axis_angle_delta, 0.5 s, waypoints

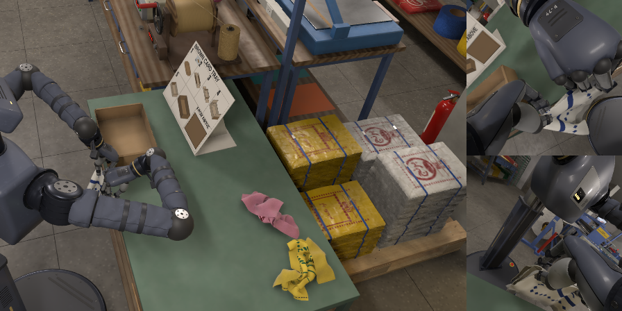R 296 -172 931, -29 23 -93, -73 58 37, 1, tips 16 32 125, 25 47 125, 7 49 126, -10 43 56, -22 41 51. L 370 -78 931, -26 20 -95, -74 58 33, 1, tips 14 -34 125, 22 -50 125, 6 -50 127, -10 -43 56, -22 -42 51. Base. Camera -457 -959 2270, 64 29 -72, 51 -85 11

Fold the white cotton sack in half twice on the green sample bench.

right position: 5.5 -5.0 -3.3; rotation: -0.62 -0.79 0.01 13.8; gripper: 0.0; thumb: 0.1 2.7 -1.0; index: -0.5 -1.1 -0.4; middle: -0.2 -1.3 -0.7; ring: 0.0 0.0 0.0; little: 0.0 0.0 0.0
left position: 5.4 -5.0 -3.3; rotation: -0.61 -0.79 0.00 13.7; gripper: 0.0; thumb: 0.3 -2.6 -1.0; index: -0.2 1.1 -0.5; middle: -0.2 1.4 -0.8; ring: 0.0 0.0 0.0; little: 0.0 0.0 0.0
base: 0.0 0.0 0.0
